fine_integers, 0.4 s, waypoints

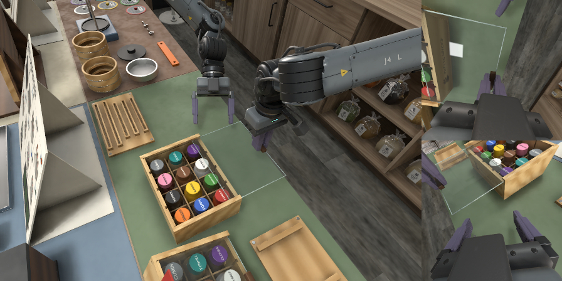R 182 -95 847, 72 25 -64, 33 -94 0, 94. L 254 55 882, 1 -1 -100, -72 69 -1, 12. Base. Camera 711 61 1415, -61 -19 -77, -31 95 1
18250,-9478,84747,-26865,-4587,-12551,9352,25394,5529,88171,-12380,28841,-150,1154,0,0,0

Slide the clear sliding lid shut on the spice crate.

18273,-9498,84753,-26865,-4588,-12553,9352,26116,4838,88283,-12384,28846,-165,791,3,-14,-1
